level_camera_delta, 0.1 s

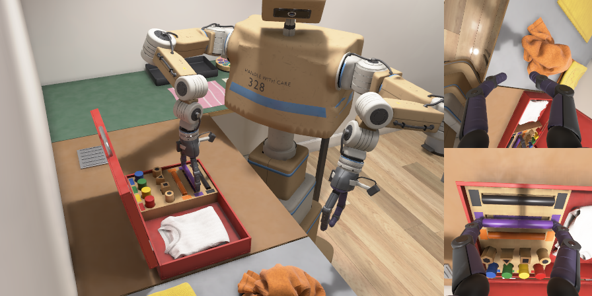R -92 835 1107, 0 100 0, 39 0 -92, 120, tips 0 -69 146, 0 68 147. L 282 759 808, -27 90 -34, -57 -44 -70, 40, tips 0 28 146, 0 -28 147. Base. Camera 905, 1 55 83, 100 -1 0

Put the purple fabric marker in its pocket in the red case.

R500505500500500500485t500505501i500494502 L500500500500500500501t500500500i500499500 B500500500
